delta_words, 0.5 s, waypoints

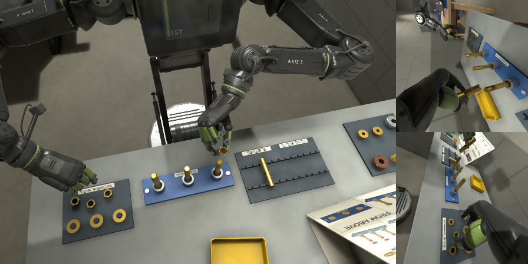R -303 663 213, 0 100 0, 96 0 -29, 34, tips 15 13 124, 15 80 126, 6 43 74, -10 40 66, -21 39 60. L 60 579 260, 23 66 -72, 96 -1 29, 5, tips 15 -33 125, 16 -62 125, 7 -45 62, -10 -43 56, -22 -42 51. Base. Camera 786, 1 88 47, 100 -1 0

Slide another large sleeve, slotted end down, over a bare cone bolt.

R right 0 close 1t500500500i500501499m500500500r500500500l500500500 L left 81 down 7 near 18 tipnear 20 ccw 1 tipright 6 close 5t501488497i501511496m500500500r500500500l501500500
